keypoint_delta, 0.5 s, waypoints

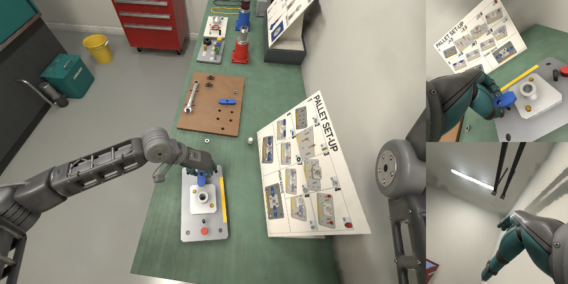R 199 -95 359, -13 37 92, 5 -92 38, 96, tips 15 -12 123, 21 106 124, 4 106 125, -13 107 122. L -40 609 222, 0 100 0, -100 0 -6, 23, tips 14 -27 124, 24 -64 126, 7 -65 125, -10 -43 56. Base. Head 6 60. Camera 1597, 0 87 50, 100 0 0

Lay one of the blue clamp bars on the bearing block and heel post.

R500500500i500500500r500500500 L496501507524500489494499489t502482495i498510497m500506498r500500500 B500500500
